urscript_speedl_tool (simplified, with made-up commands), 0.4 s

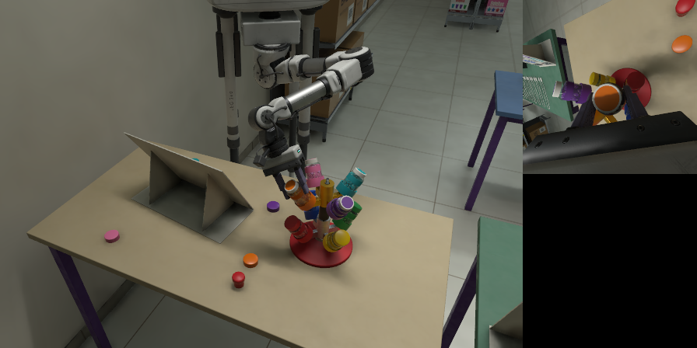R 86 682 842, 40 84 -36, -84 50 22, 47. Base. Camera 926, -1 59 81, 100 2 0

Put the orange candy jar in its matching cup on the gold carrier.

speedl(in_tool([-0.011, -0.001, 0.021, 0.00, 0.00, 0.00]), a=5)
rq_move(168)
set_base([0.000, 0.000, 0.000])
